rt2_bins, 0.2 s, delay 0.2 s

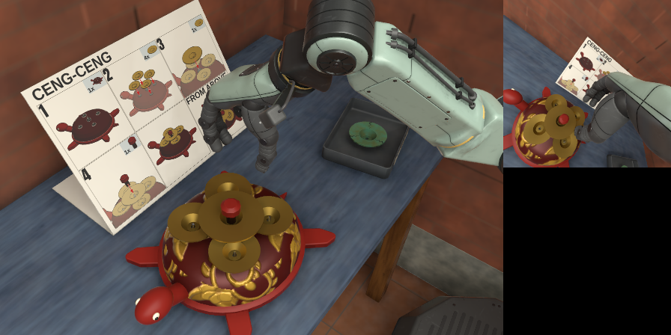R 585 336 251, 0 -1 -100, 99 -13 0, 59, tips 19 17 148, 30 95 150, 8 96 150, -14 48 80. Camera 298 768 741, 37 -60 -71, -85 -53 0

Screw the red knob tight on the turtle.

0 128 128 128 128 129 129 124 128 128 128 128 128 128 128 128 128 128 128 128
